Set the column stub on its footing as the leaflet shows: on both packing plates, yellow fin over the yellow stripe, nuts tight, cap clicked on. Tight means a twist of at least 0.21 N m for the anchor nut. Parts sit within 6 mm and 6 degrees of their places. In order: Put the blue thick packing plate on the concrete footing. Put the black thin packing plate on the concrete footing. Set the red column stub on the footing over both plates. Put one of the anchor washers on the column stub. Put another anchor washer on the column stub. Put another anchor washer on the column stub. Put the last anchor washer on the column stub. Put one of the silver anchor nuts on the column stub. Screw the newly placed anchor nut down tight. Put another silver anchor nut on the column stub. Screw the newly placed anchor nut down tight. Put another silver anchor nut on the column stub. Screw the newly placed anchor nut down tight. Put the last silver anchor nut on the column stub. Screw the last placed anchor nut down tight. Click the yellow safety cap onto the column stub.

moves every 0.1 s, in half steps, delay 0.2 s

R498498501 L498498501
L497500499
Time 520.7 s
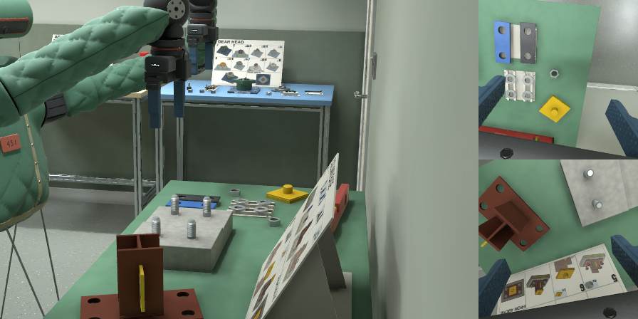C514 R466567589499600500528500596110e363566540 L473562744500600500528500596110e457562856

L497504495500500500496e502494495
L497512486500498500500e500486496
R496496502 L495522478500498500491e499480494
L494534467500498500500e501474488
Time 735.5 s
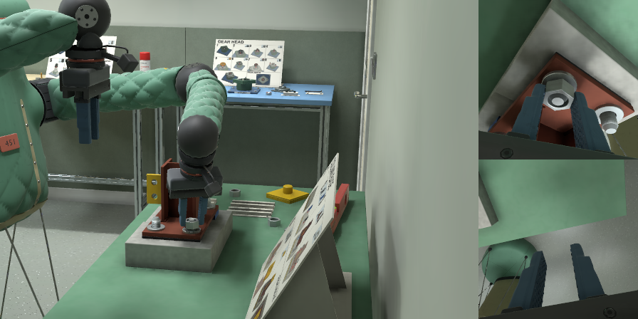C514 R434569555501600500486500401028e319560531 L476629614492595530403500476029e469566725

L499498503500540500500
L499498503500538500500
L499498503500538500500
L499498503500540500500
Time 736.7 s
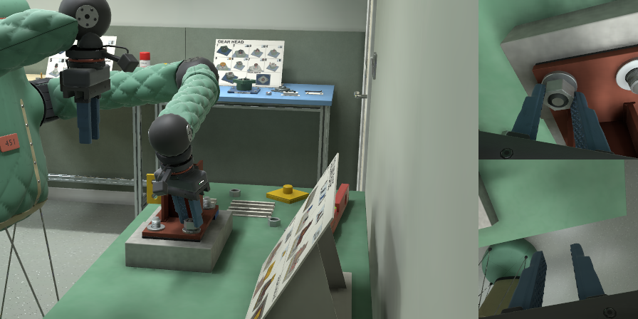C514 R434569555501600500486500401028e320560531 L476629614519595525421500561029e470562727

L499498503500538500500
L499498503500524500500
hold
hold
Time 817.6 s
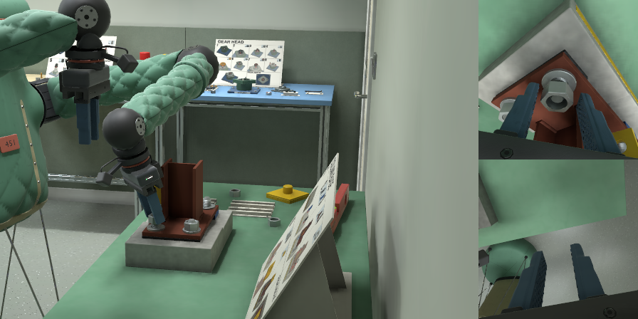C514 R434569555501600500486500401028e319561531 L456627617526595516446501584042e469555731

L499498503500460500500
L499496503500460500500
L499496503500462500500
L497496504498462501500
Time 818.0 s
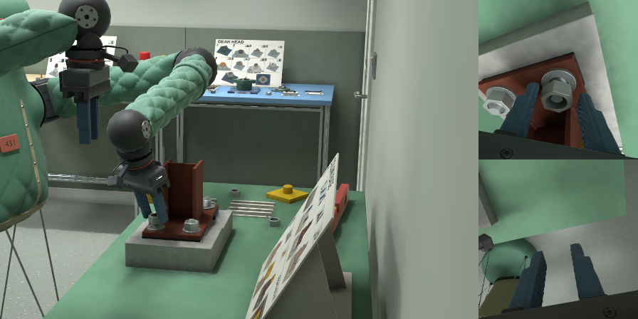C514 R434569555501600500486500401028e320561531 L456628617520595524423500564042e468556728

L497496504498460501500
L499496503500460500500
L497498504500460500500
L497498504500460500500
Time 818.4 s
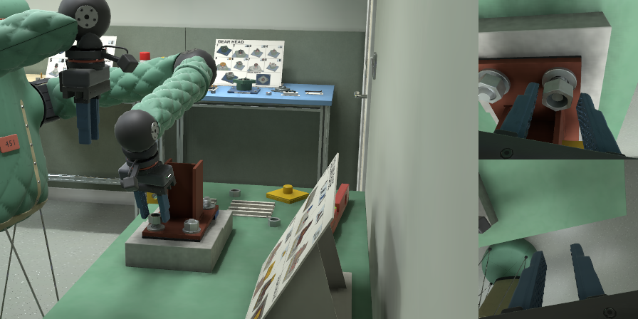C514 R434569555501600500486500401028e320561531 L456627617512595528408500539042e468557727

L499496503500462500500
L498496501500462500500
L498498501500462500500
L497498504500460500500e497508490
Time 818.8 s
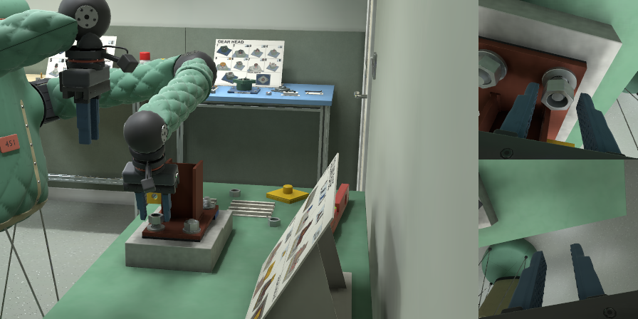C514 R434569555501600500486500401028e319561531 L456627617503595530401500510042e468558726

L497496504499460498500
L499494503499460498500
L499498503498460501500
L499498503498460501500
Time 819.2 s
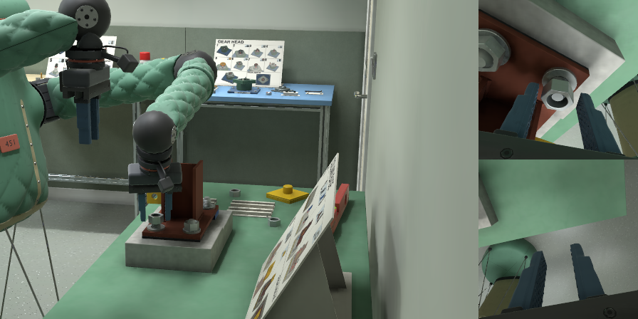C514 R434569555501600500486500401028e319561531 L456627617495595530402501481042e468558726

L499496503500460500500
L499496503500460500500
L499498503500462500500
L497498504500462500500
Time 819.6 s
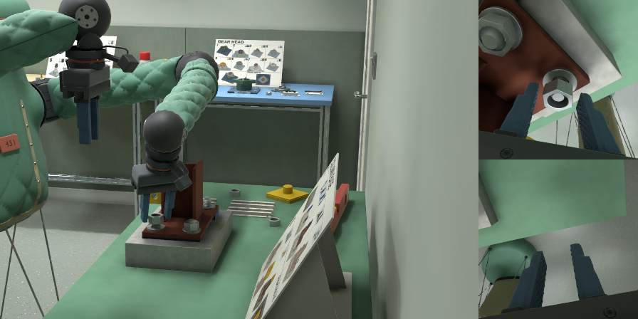C514 R434569555501600500486500401028e319561531 L456627617486595527412500452042e469559728

L496496502500474500500
L496496502498490501500
hold
L499498503500500500500
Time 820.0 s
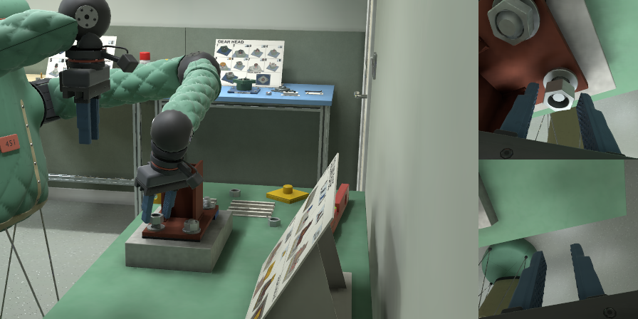C514 R434569555501600500486500401028e319561531 L456627617480595523425500434042e470559731

L499496503500500500496
L499496503500498500500
L500496504500494500500
L500496504500496500496
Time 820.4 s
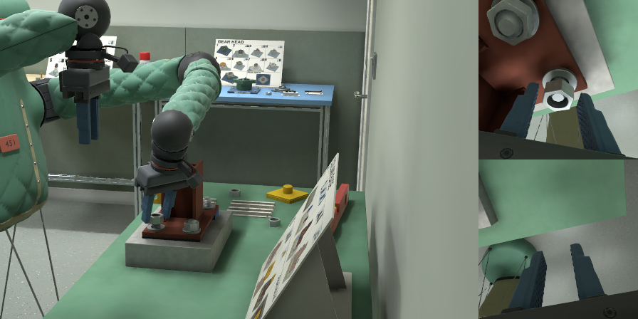C514 R434569555501600500486500401028e319561531 L456627617480595523425500433042e471559731

hold
L496498502499500498496
hold
L499496503500500500496
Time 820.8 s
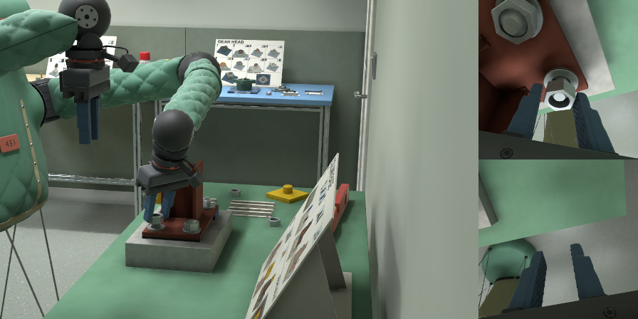C514 R434569555501600500486500401028e319561531 L456627618479595522427500432031e471559731

hold
L499496503500500500496
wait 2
L499496503500516500500
L499496503500532500500
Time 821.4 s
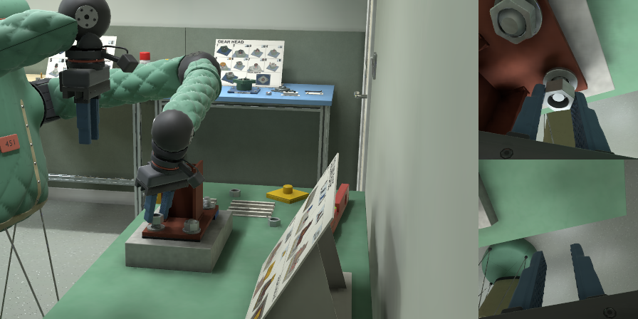C514 R434569555501600500486500401028e319561531 L456627618479595522427500432029e471559731

L499496503500540500500
L499496503500542500500
L499496503500540500500
L499496503500540500500
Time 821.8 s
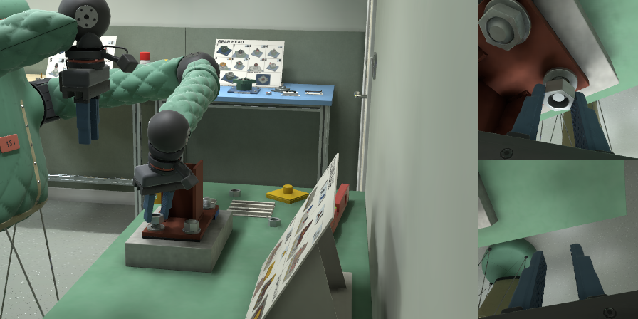C514 R434569555501600500486500401028e319561531 L456627618484595526415500447029e470559730

L497498504500540500500
L497498504500538500500
L497498504500540500500
L497498504500540500500
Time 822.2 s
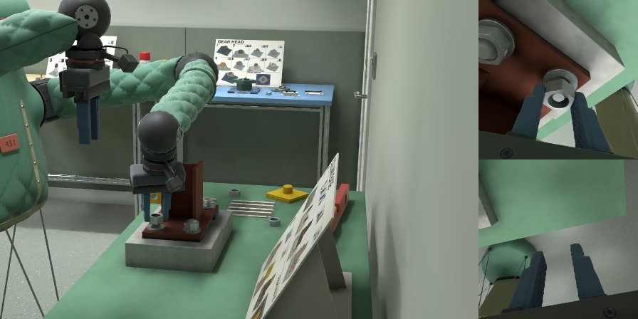C514 R434569555501600500486500401028e319561531 L456627617493595529403500475029e469559727

L497498504500540500500
L496498502500540500500
L496498502500540500500
L496496502500538500500e493498486
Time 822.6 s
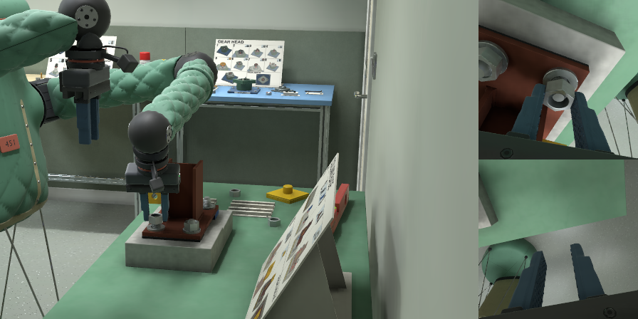C514 R434569555501600500486500401028e319561531 L456628617502595530400500504029e469559727

L496496502500540500500
L496496502502540499500
L496496502502540499500
L496496502500540500500
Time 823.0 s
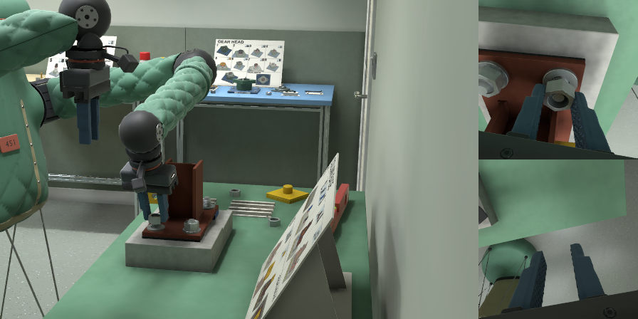C514 R434569555501600500486500401028e319561531 L457628617511595528406501533029e468557727

L495496503500540500500
L495496503500538500500
L495496503500538500500
L495496503501540502500
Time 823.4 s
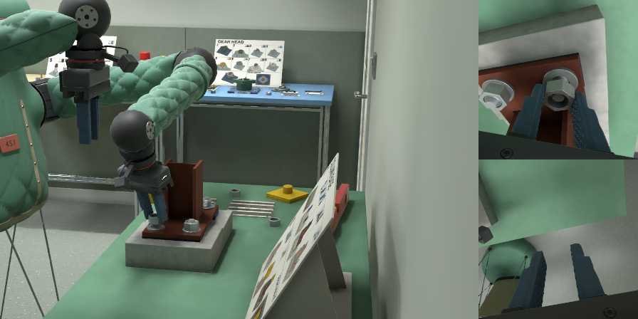C514 R434569555501600500486500401028e319561531 L457628617520595524422501563029e468556728

L495496503501540502500
L495498503501540502500
L495498503501540502500
L496498505501540502500
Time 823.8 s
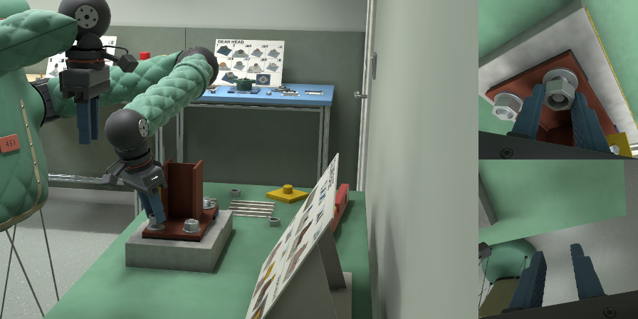C514 R434569555501600500486500401028e319561531 L457628617526595518441501581029e469555730

L496498505501540502500
L496498505501538502500
L494496505501522502500
hold
